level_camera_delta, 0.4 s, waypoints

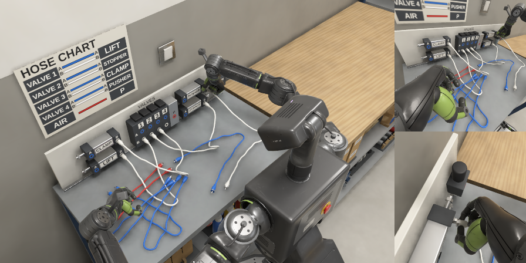R 0 1016 1296, -53 85 3, 70 42 58, 1, tips 15 35 105, 19 57 107, 6 45 63, -10 43 56, -22 42 50. L -227 964 662, 59 74 31, 46 1 -89, 14, tips 17 -26 107, 17 -68 108, 7 -44 74, -10 -41 66, -21 -39 60. Base. Camera 1147, -3 70 72, 100 4 0

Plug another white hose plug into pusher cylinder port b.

R488501509500500500499t504515492i502486492m500500500r500500500l500500500 L497501502500500500501i500500500m500500500l500500500 B500500500
